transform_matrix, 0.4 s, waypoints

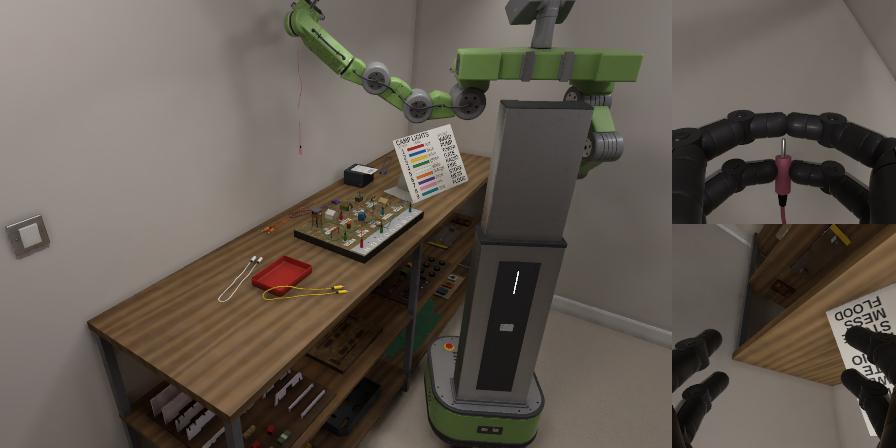R 506 -109 229, 57 10 -82, -18 98 0, 89, tips 19 -52 147, 18 53 146, -18 53 147, -18 -53 147. L 309 762 816, 99 -2 10, 5 -75 -66, 0, tips 19 7 130, 18 -4 130, -18 -12 129, -18 11 129. Base. Camera -1567 499 921, 88 8 -47, 9 -100 0
right matrix: -0.803 -0.181 0.568 0.506 -0.149 0.983 0.103 -0.109 -0.577 -0.002 -0.817 0.229; gripper: 0.089; thumb: 0.019 -0.052 0.147; index: 0.018 0.053 0.146; middle: -0.018 0.053 0.147; ring: -0.018 -0.053 0.147
left matrix: -0.090 0.051 0.995 0.309 -0.658 -0.752 -0.021 0.762 0.747 -0.657 0.102 0.816; gripper: 0.000; thumb: 0.019 0.007 0.130; index: 0.018 -0.004 0.130; middle: -0.018 -0.012 0.129; ring: -0.018 0.011 0.129
base: 0.000 0.000 0.000

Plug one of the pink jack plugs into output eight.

right matrix: -0.803 -0.176 0.570 0.524 -0.144 0.984 0.101 -0.033 -0.579 -0.002 -0.815 0.248; gripper: 0.063; thumb: 0.019 -0.039 0.147; index: 0.018 0.041 0.146; middle: -0.018 0.038 0.147; ring: -0.018 -0.042 0.147
left matrix: -0.223 0.031 0.974 0.359 -0.730 -0.668 -0.145 0.684 0.646 -0.743 0.172 0.858; thumb: 0.019 0.000 0.126; index: 0.018 0.007 0.122; middle: -0.018 -0.003 0.124; ring: -0.018 0.002 0.124
